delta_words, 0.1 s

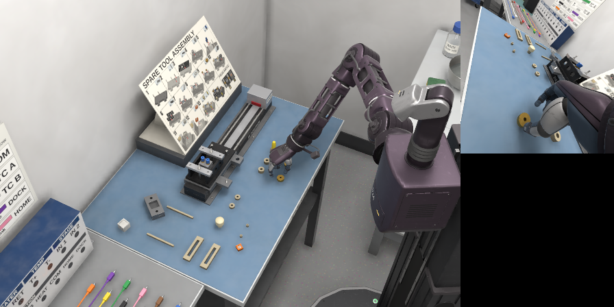R 141 1501 1222, -3 100 -1, -95 -3 -30, 21, tips 13 16 105, 13 63 105, 5 36 63, -9 34 55, -18 33 50. Base. Camera 2391, -1 75 66, 100 2 0

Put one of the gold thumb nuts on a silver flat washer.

R right 7 down 6 near 1 open 1t500500500i500501500m500500499r500500501l500500500 B500500500
